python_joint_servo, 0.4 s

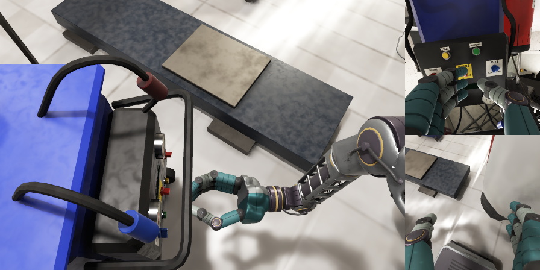R joints 16 72 26 131 23 -57 29, 580 66 776, 53 25 -81, 38 -92 -4, 202, tips 0 -119 232, 37 116 235, 0 116 235, -37 116 235. L joints 40 92 -20 79 90 -87 -94, 178 792 688, -60 80 1, -79 -59 13, 26, tips 0 29 232, 37 -25 234, 0 -26 234, -37 -26 235. Torso joints 150. Camera 7 652 1598, 37 25 -89, 57 -82 0
right.servo_j([0.275, 1.258, 0.453, 2.279, 0.395, -1.002, 0.510])
right.gripper.move(0.202)
right.move_thumb(0.000, -0.119, 0.232)
right.move_index(0.037, 0.116, 0.235)
right.move_middle(0.000, 0.116, 0.235)
right.move_ring(-0.037, 0.116, 0.235)
left.servo_j([0.700, 1.602, -0.343, 1.372, 1.564, -1.512, -1.641])
left.gripper.move(0.026)
left.move_thumb(0.000, 0.029, 0.232)
left.move_index(0.037, -0.025, 0.234)
left.move_middle(0.000, -0.026, 0.234)
left.move_ring(-0.037, -0.026, 0.235)
torso.move(0.150)

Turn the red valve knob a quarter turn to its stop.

right.servo_j([0.276, 1.259, 0.453, 2.279, 0.394, -1.002, 0.510])
left.servo_j([0.707, 1.612, -0.345, 1.209, 1.554, -1.500, -1.470])
left.gripper.move(0.027)
left.move_index(0.037, -0.026, 0.234)
